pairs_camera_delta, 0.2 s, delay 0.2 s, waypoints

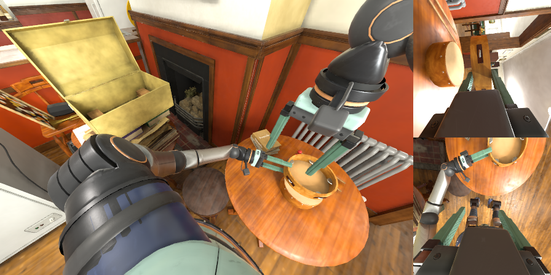R 181 40 299, 0 67 75, 68 55 -49, 80. L 337 129 586, 92 28 -25, 0 -67 -75, 41. Camera 1374, 0 -67 -74

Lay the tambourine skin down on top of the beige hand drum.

R: position x=+0 y=+0 z=+0 | L: position x=+2 y=+5 z=+4 rotation rx=+0.1 ry=+0.0 rz=+0.1 grip=-10
